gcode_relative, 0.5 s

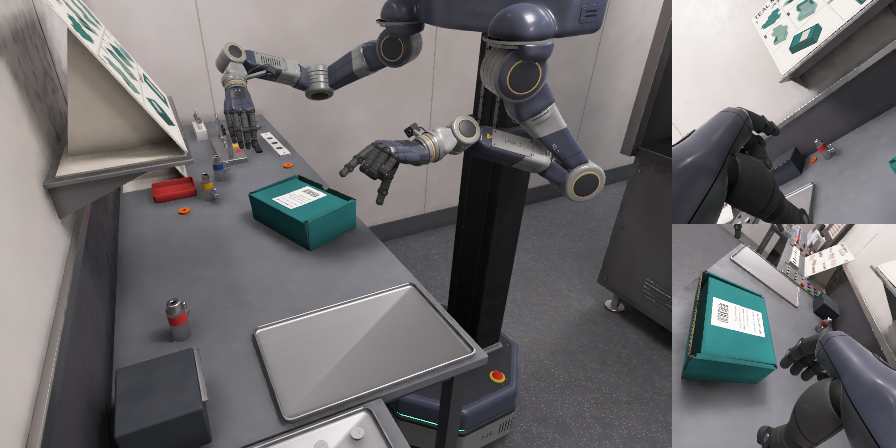R 516 -241 173, 3 17 -98, 17 97 17, 68, tips 15 5 124, 21 88 125, 4 88 125, -13 88 122, -28 91 108. L 399 173 182, 71 4 -71, -71 -4 -71, 72, tips 15 12 123, 15 -106 124, 7 -43 74, -10 -40 66, -21 -39 60. Base. Camera 784 904 570, -35 -79 -50, -91 42 -4

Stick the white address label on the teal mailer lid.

M2
